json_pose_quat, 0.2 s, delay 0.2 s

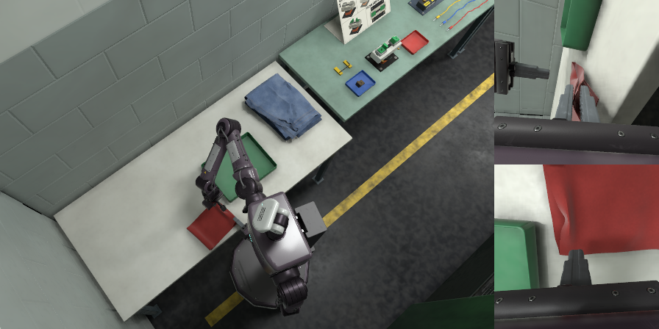R 217 -347 79, 0 1 -100, 90 43 0, 0. L 137 -236 28, 39 -90 -17, -20 10 -98, 10. Base. Camera 298 264 2206, -14 -33 -93, -93 38 1
{"right": {"position": [0.217, -0.347, 0.079], "rotation": [0.002, -0.533, -0.846, -0.003], "gripper": 0.000}, "left": {"position": [0.137, -0.236, 0.028], "rotation": [0.087, -0.208, 0.736, -0.638], "gripper": 0.010}, "base": [0.000, 0.000, 0.000]}

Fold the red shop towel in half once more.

{"right": {"position": [0.218, -0.347, 0.079]}, "left": {"position": [0.135, -0.235, 0.030], "rotation": [0.087, -0.209, 0.736, -0.638], "gripper": 0.018}}
